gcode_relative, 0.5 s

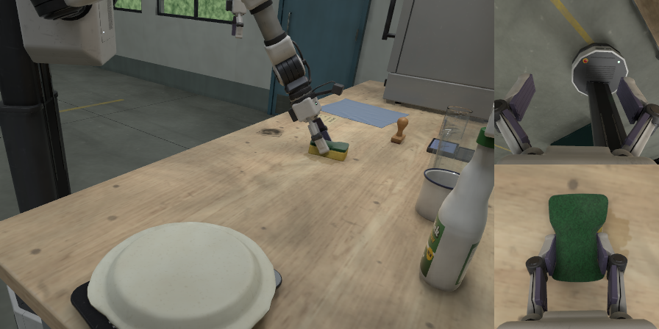R 727 -353 24, 48 -31 -82, -54 -84 1, 46. L 563 248 229, 0 0 -100, 0 -100 0, 96. Camera 348 -1162 346, 19 89 -42, 98 -17 8

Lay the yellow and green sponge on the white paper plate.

T1 G91 G1 X-24.6 Y-44.5 Z1.0 A0.0 B0.0 C0.2 S43.1
T2 G91 G1 X-0.2 Y1.3 Z-0.1
